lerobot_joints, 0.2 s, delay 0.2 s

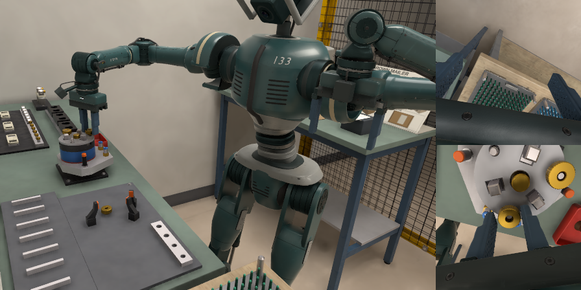R joints 53 86 -54 108 -93 90 7, 375 -449 135, 0 -1 -100, 25 -97 1, 32. L joints 131 80 -94 137 -58 109 -118, 253 291 302, 0 0 -100, 0 100 0, 110. Torso joints 470. Base. Camera 934 519 536, -72 -58 -38, -64 76 6
{"right_j1.pos": 53.2, "right_j2.pos": 85.9, "right_j3.pos": -54.0, "right_j4.pos": 107.8, "right_j5.pos": -92.9, "right_j6.pos": 90.1, "right_j7.pos": 6.7, "right_grip.pos": 29, "left_j1.pos": 130.9, "left_j2.pos": 80.2, "left_j3.pos": -94.2, "left_j4.pos": 137.0, "left_j5.pos": -57.7, "left_j6.pos": 108.5, "left_j7.pos": -117.9, "left_grip.pos": 100, "t1.pos": 470.5, "forward.pos": 0.0, "left.pos": 0.0, "turn_left.pos": 0.0}

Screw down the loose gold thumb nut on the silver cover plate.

{"right_j1.pos": 52.0, "right_j2.pos": 86.1, "right_j3.pos": -52.9, "right_j4.pos": 107.9, "right_j5.pos": -92.8, "right_j6.pos": 89.8, "right_j7.pos": -44.0, "right_grip.pos": 29, "left_j1.pos": 130.9, "left_j2.pos": 80.2, "left_j3.pos": -94.2, "left_j4.pos": 137.0, "left_j5.pos": -57.7, "left_j6.pos": 108.5, "left_j7.pos": -117.9, "left_grip.pos": 100, "t1.pos": 470.5, "forward.pos": 0.0, "left.pos": 0.1, "turn_left.pos": 0.0}
